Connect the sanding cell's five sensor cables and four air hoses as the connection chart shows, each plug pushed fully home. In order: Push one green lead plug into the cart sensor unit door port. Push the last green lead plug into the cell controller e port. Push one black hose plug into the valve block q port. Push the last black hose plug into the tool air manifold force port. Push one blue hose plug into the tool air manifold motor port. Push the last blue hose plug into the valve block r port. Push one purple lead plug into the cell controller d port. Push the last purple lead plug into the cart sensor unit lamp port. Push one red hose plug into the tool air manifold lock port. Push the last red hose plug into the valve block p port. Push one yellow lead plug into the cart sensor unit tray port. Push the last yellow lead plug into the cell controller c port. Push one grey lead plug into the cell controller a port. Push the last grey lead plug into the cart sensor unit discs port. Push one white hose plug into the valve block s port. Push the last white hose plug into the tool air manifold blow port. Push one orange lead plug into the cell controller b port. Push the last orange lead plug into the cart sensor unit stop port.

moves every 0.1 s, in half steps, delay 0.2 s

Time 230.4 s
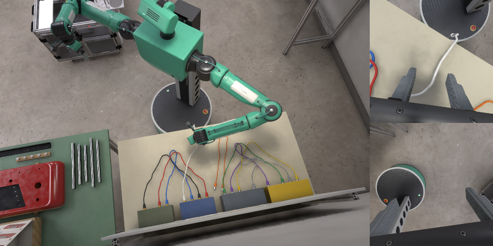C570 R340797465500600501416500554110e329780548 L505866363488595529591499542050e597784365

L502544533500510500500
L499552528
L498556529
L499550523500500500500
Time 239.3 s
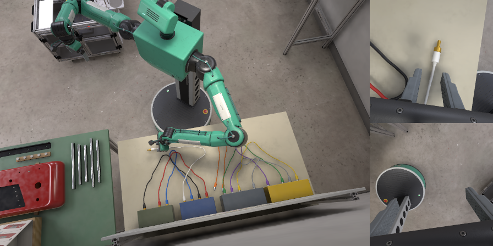C570 R340797465500600501416500554110e330780549 L447874346459591492481500598032e554789336

L468536504500506500500
L470540503500506500500
L478534501
L486526499
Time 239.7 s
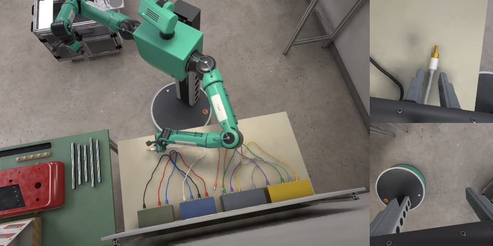C570 R340797465500600501416500554110e329780549 L441880346459591494485500599024e546793334

L495516498
L500508500500500500476
hold
hold
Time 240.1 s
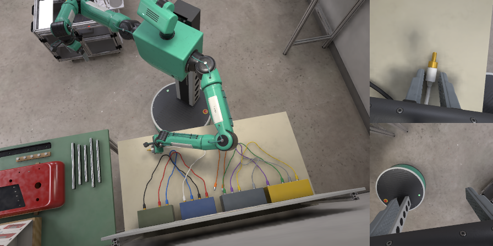C570 R340797465500600501416500554110e330780549 L438885346459591494486500599024e543796333

hold
L501496502
L501486502
L502472499
